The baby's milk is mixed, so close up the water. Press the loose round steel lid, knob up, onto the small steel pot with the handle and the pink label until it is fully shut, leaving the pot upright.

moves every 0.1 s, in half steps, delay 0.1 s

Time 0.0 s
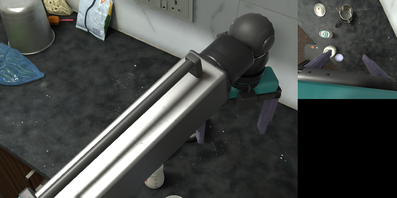C549 R537678378500600500598500518128e519614362

hold
R492502506500502500500
R479506516502504499500
R459516529504508500500
R440528541506510499469
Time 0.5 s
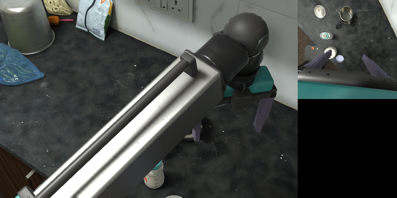C549 R534679380500600501599499516128e517614363

R429538549508512498500
R420542554509516500500
R418546555509518500500
R422550553511518499500
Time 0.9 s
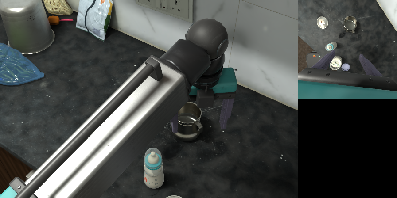C549 R519687391501600506600498505097e504621367

R425550551513520500500
R426552553513520500500
R426554553512520501500
R425554554512522501500
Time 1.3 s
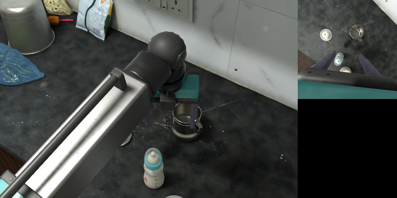C549 R503698402504599515600497491097e488631371

R424554552512522498500
R424554552512520498500
R425556551511518499500
R430558551511516499500
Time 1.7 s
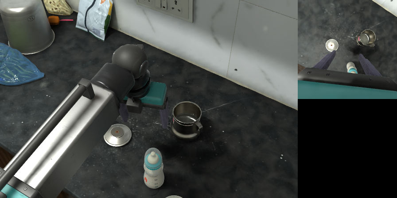C549 R487710413508597522597498475097e471642376

R432562548511516499500
R434566542509514500500
R445560537507510501500
R457552530505508502500
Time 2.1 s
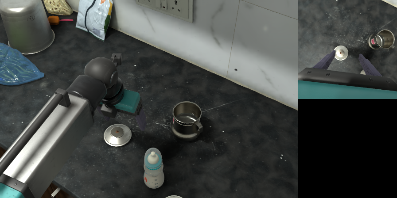C549 R473723422511596527593499464097e456655380

R474536519
R487518509
R496506505
hold
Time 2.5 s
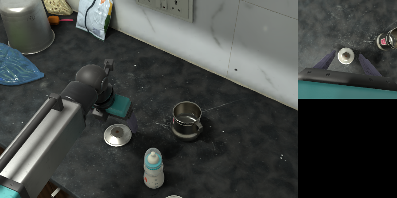C549 R468730426512595528592500462097e450662383

hold
hold
R502512499
R502528499
R500540500
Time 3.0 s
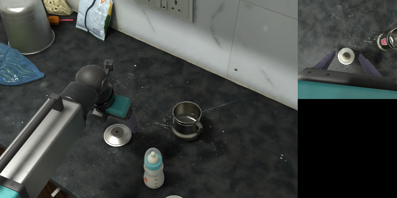C549 R468731426512595528592500462097e450663383

R497544499
R498538501
R500528500
hold
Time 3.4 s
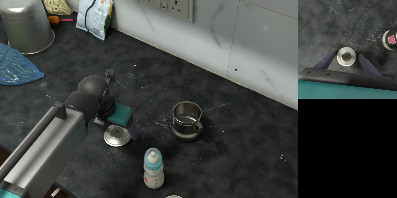C549 R468739426512595528592500462097e450670383

R502504499
hold
R500500500500500500495
hold
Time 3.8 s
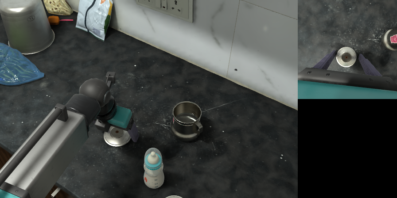C549 R468741426512595528592500462097e450672383

hold
hold
R500500500500500500495
hold
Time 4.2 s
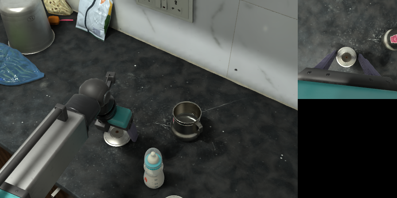C549 R468741426512595528592500462087e450672383

R500500500500500500495
hold
R500500500500500500495
hold
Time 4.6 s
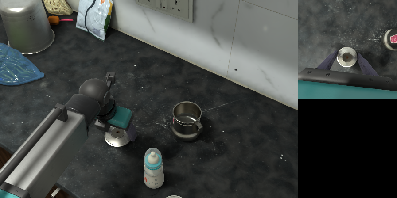C549 R468741426512595528592500462083e450672383

R500500500500500500495
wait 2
R500488500
R503474501
R505456502
R509448500
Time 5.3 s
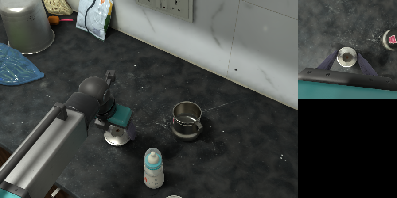C549 R468739426512595528592500462082e450670383

R512454501
R512466501
R508482502
R503494501
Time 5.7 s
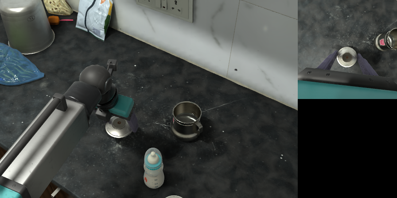C549 R470729426512595528592500462082e452662383

hold
hold
R513488502500504500500
R531474504500506500500
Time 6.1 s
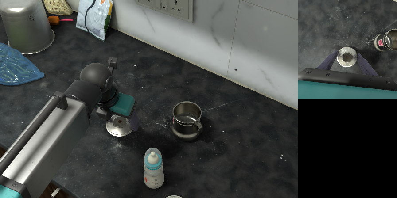C549 R471728426512595528592500462082e452661384

R552458504500506500500
R569446506500508500500
R582440508500512500500
R590438511501512497500
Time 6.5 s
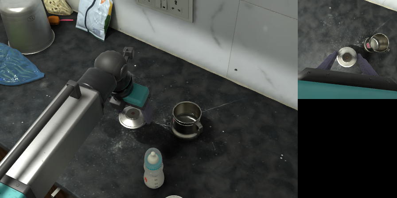C549 R483719427513595528590500456082e461654385

R596444510501512497500
R599450511500512500500
R601466511500512500500
R598478513500510500500
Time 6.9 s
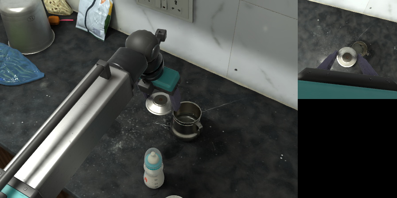C549 R503708430516595526586500449082e477644389

R579494512501508497500
R557504508501506497500
R527506504
R509502500500502500500
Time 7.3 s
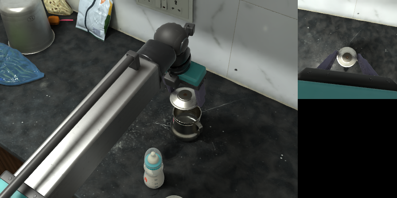C549 R518707432518595526583500444082e491642393

hold
R500500500
hold
hold
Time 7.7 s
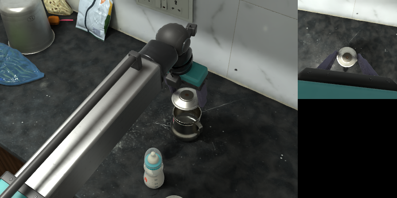C549 R519707432518595525583500444082e492642393

hold
hold
hold
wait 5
R503510496
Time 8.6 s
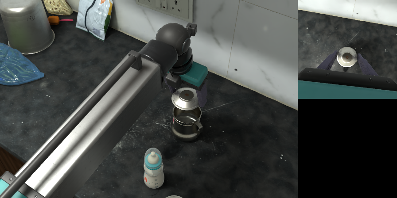C549 R519707432518595525583500444082e492642393

R504522495
R504532495
R504536498
R502534499
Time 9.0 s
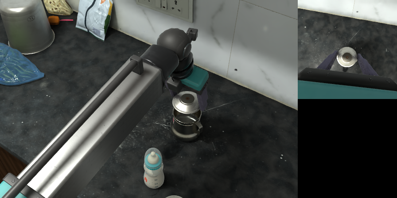C549 R519711431518595525583500444082e493646393

R502530499
R502522499
R500518500
R500516500
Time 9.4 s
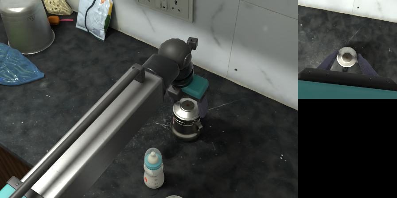C549 R520717431518595525583500444082e493651392

R500516500
R500516500
R500514500
R502512499
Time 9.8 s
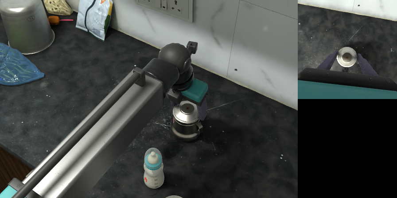C549 R520720431518595526583500444082e493654392

hold
hold
hold
hold
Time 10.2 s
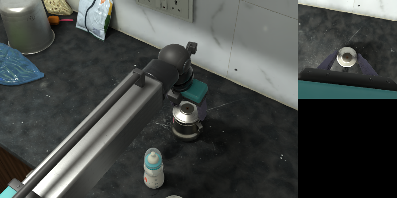C549 R520720431518595526583500444082e493654392

hold
hold
hold
R502512499498500501515
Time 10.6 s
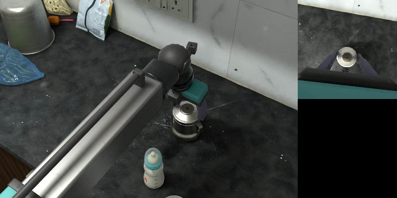C549 R520720431518595526583500444082e493654392

hold
hold
hold
hold
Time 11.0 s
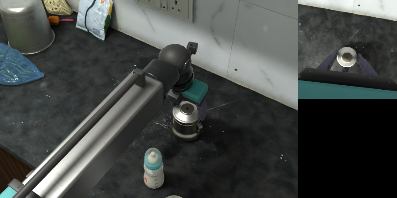C549 R520720431517595526583500444082e493654392

hold
R499490498
R500476500
R497454499
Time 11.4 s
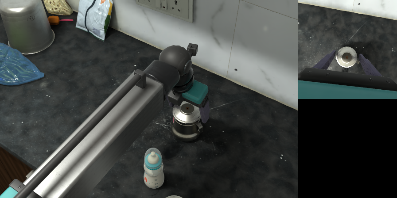C549 R520721431517595525583500444097e493655392

R494430497
R490418490
R488414482
R486426478
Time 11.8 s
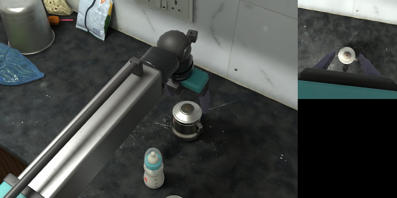C549 R519708430517595526583500444097e492643391

R488444482
R492468489
R497488495
hold
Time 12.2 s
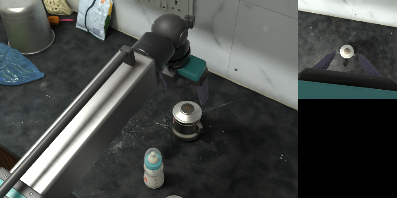C549 R516696426517595526583500444097e490633388

hold
hold
hold
hold
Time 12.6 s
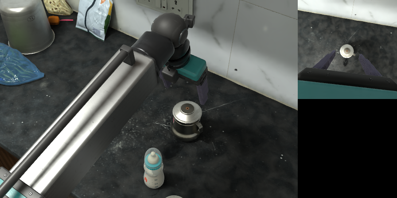C549 R516696426517595525583500444097e490632387

hold
hold
hold
hold
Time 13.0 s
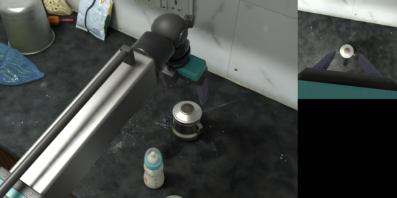C549 R516696426517595525583500444097e490633387

hold
hold
hold
hold
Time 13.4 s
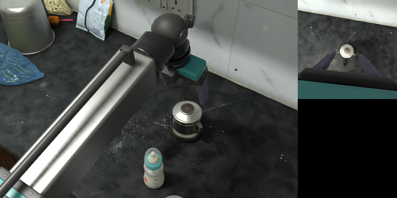C549 R516696426517595525583500444097e490633387

done
